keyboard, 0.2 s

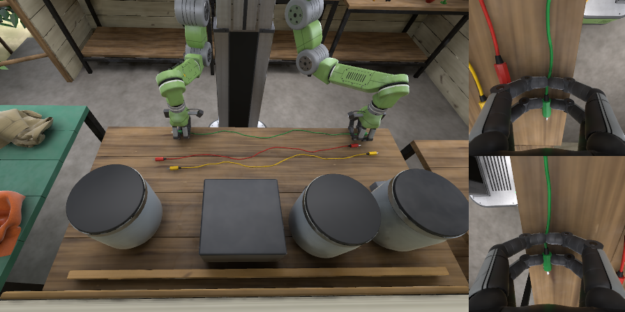R -191 709 571, 0 100 0, 1 0 -100, 0, tips 18 -7 131, 18 5 130, -18 12 129, -18 -12 129. L 529 710 575, 0 100 0, -1 0 100, 0, tips 18 7 131, 18 -6 131, -18 -12 129, -18 12 129. Base. Camera 709, 2 84 55, 100 -2 0

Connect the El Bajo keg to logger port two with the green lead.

R> a1 r9 s2 L> a6 r11 s2
